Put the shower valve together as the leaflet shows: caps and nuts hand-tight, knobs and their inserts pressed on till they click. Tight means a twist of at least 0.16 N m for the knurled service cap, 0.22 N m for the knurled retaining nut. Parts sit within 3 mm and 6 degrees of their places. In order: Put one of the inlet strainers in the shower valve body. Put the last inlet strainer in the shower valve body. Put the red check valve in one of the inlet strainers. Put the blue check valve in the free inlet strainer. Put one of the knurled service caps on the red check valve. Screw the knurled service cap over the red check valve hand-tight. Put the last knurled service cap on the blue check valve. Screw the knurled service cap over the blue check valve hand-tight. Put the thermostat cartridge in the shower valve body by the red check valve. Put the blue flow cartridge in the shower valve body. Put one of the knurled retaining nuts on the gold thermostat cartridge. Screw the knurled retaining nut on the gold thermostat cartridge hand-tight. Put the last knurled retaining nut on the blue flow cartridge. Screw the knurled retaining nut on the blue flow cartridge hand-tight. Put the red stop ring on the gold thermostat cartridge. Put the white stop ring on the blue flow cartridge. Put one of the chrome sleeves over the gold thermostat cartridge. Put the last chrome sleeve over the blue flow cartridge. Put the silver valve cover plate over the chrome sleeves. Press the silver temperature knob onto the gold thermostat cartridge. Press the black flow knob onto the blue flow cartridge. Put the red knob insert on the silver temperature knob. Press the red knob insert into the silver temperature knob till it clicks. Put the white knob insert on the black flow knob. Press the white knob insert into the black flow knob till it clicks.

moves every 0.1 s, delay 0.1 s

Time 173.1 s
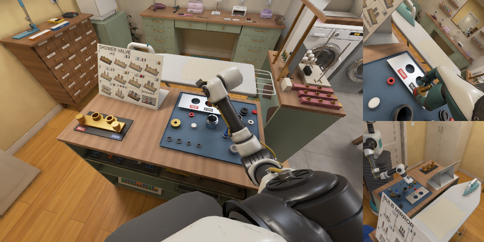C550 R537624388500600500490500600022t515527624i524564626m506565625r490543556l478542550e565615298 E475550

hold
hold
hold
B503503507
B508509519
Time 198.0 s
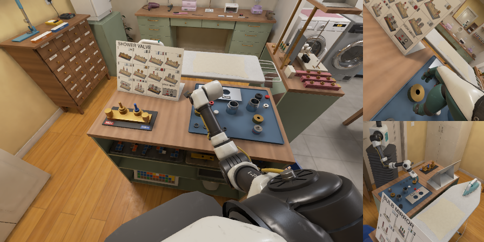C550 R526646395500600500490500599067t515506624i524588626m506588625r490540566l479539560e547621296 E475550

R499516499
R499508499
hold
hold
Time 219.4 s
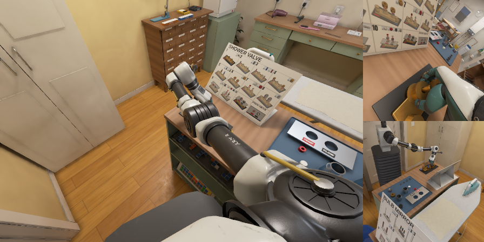C550 R529642394500600500592500460043t515517624i524575626m506575625r490543556l478542551e516587324 E475550

hold
Rt502521496i499489498m500489497
R499498499500499500500t500505500i500497500m500497500
Rt500499500i500502500m500501500
R499498499500496500500t500497500i500504500m500504500
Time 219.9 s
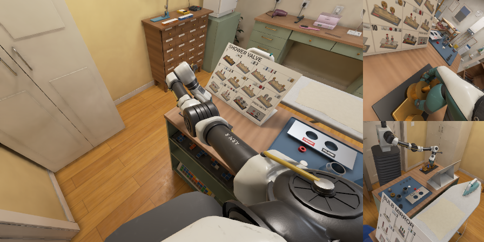C550 R529642394500600500592500461046t515515625i524576626m506577626r490543556l478542551e516586324 E475550

R499498499500486500500t500494500i500506500m500506500r500500501l500500501
R500498499500476500500t500491499i500509499m500509499r500500503l501498503
R500499498500469500500t500494500i500506500r501497505l501497504
R500498498501463500500t500498500i500503500m500502500r500498506l500499503
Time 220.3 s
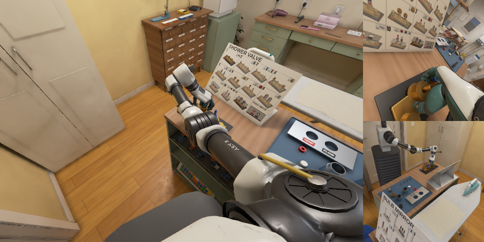C550 R529642394500600500599500488062t515508624i524585625m506585625r490542558l478540553e518598318 E475550

R500499497501455500500r500499503l500499502
R500499498500448500500i500499500r500500502l500500502
R500498498500443500500t500501500r500500502
R500497499501441500500l500500502
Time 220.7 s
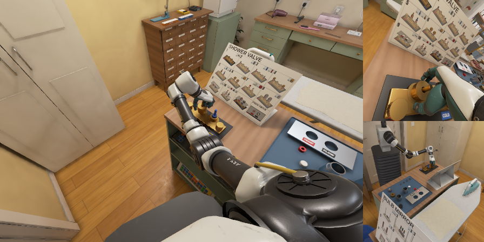C550 R529642394499600499585501552061t515508624i524585626m506584626r490540562l478540556e526614305 E475550

R500498498501441500500r500500502
R500498499501440500500r500500502l500500502
R500498499500441500500r500500502
R500498499500441500500r500500502
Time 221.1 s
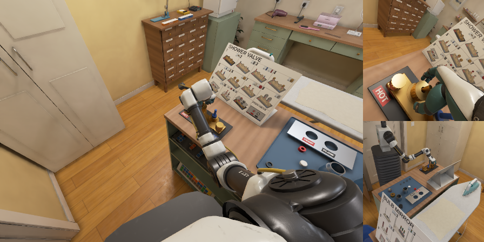C550 R529642394501600500522500598061t515509624i524585626m506584626r490540565l478540558e542621297 E475550

R499498499500440501500l501500501
R499498499500440501500
R500498499500443502500
R500497499500444502500
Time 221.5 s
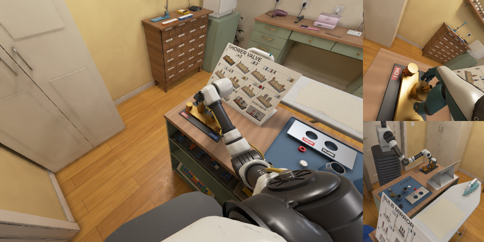C550 R529642394501600500445501584061t515509624i524585626m506584626r490540566l479540559e561615300 E475550

R500497500499444501500
R500497500499445501500l500499501
R500497500499448501500
R500497499500451501500
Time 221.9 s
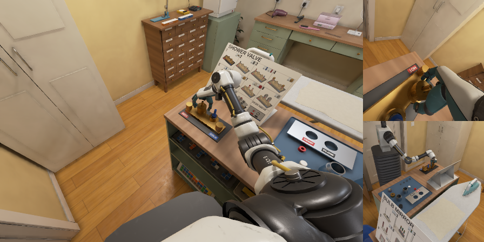C550 R529642394501600500403501525061t515509624i524585626m506584626r490540566l479539560e560604313 E475550

R498497498500462501500t500512500i500488500m500488500
R497497497499478501500m501488500
Rt500511500i499488500m501493500
R501497498500498500500t500503500i499498500m500498499
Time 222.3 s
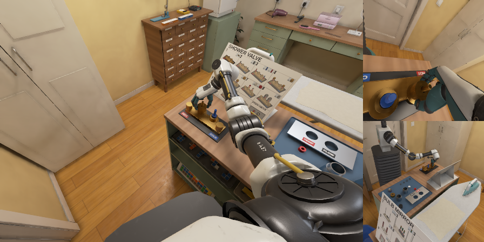C550 R529642394500600500401500490045t515515625i524576626m506575626r490540566l479539560e553597321 E475550

R501497498500499500500t501516497i499493498m500493497r500500497l500501498
R501498498500499500500t503528493i499487497m500487495l501500497
R500498498500508499500t503531491i499484496m500484494r500500497l501501497
R500497498500525499500t503532491i498482496m500482494r500500497l501501497
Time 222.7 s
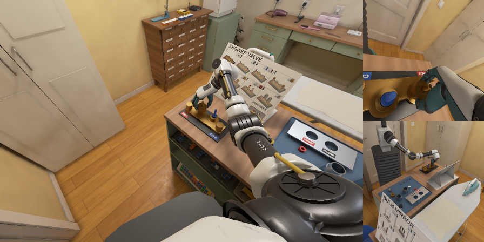C550 R529642394500600500400500492043t515518624i524576625m506575625r490540564l479539557e553597320 E475550

R500497497500540500500r500500497
R500497497500549500500r500500497l500500498
R500498498500552500500m499483495r500500497l500500498
R499498498501554500500
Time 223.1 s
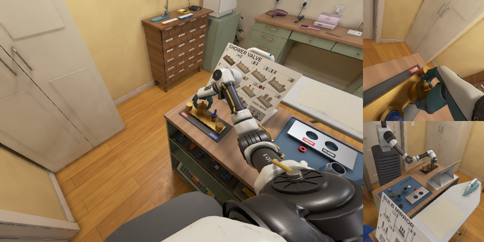C550 R529642394500600499413501549043t513518624i524576625m506575625r490540560l479540555e563608307 E475550

R499498498501556500500t505531491r500501497l500501498
R499498498501556500500
R499498499500558500500
R499498499500560499500r500501499l500501498
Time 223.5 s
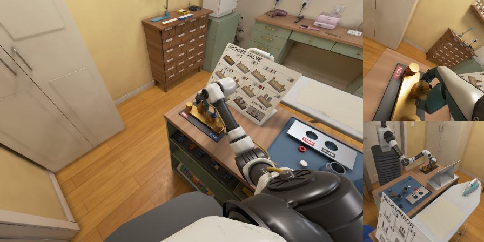C550 R529642394499600500471500596043t515518624i524576625m505575625r490541558l479541553e556618298 E475550

R498498499500561499500
R498498499500561499500
R498498499500561499500r499501499
R498498499500561499500
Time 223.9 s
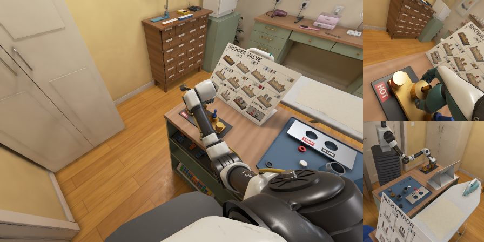C550 R530642394499600500549501587043t515517624i524576625m505574625r490542557l478542551e535620299 E475550

R498498499500561499500
R498498500499560499500
R498498500499558499500
R498497500500553499500
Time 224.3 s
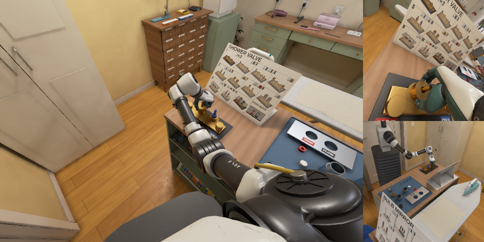C550 R530642394499600500597501525043t514517624i524575625m505574625r490542556l478542551e522608310 E475550

R498497500500544499500
R499498500500536500500
R499498500500532500500
R499497500500526500500
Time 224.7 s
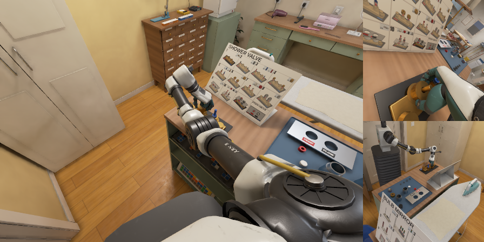C550 R530642394500600500595500468043t513517624i524575625m505575625r490542556l478542551e517592322 E475550

R499497499500515500500
hold
hold
Rt504526494i499486498m500487496
